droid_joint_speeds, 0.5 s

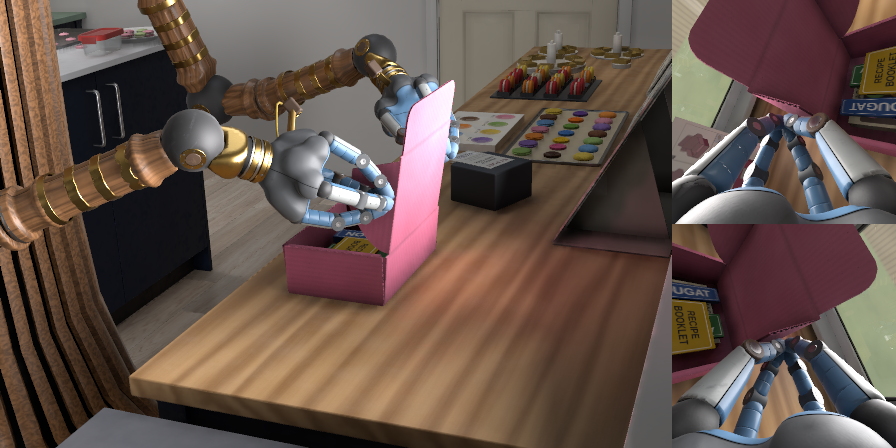R joints 80 22 -89 113 51 -52 62, 728 -123 975, 68 60 -43, 66 -75 0, 0, tips 0 -8 179, 9 1 180, -1 9 180, -10 1 179. L joints 78 21 -81 109 59 -57 52, 736 156 972, 65 -63 -43, -70 -72 0, 2, tips 0 10 179, 7 -1 180, 0 -12 182, -7 -1 180. Torso joints 418. Base. Camera 1202 -1338 1411, -38 86 -34, 92 39 -5

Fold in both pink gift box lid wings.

[0.15, -0.23, -0.10, 0.09, -0.40, -0.03, 0.18, 1.00, 0.000, 0.000, 0.000, 0.000, 0.000, 0.000, 0.000, 0.000, 0.000, 0.000, 0.000, 0.000, 0.09, -0.21, -0.05, 0.10, -0.37, 0.02, 0.19, 1.00, 0.000, 0.000, 0.000, 0.000, 0.000, 0.000, 0.000, 0.000, 0.000, 0.000, 0.000, 0.000, 0.000, 0.000, 0.000, 0.000]
